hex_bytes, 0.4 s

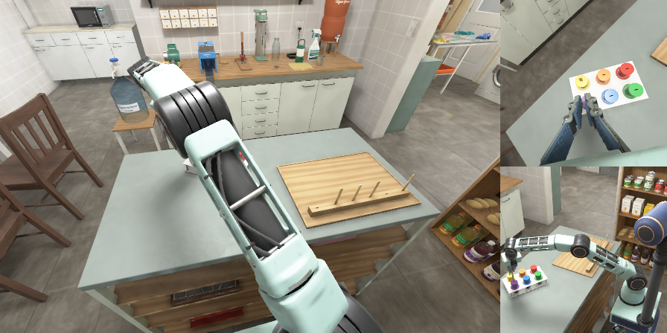R -226 444 694, 16 90 41, 94 -1 -35, 9. Base. Camera 643, 0 67 74, 100 0 0

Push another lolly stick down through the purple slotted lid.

7C7800875800800800FFE800800800
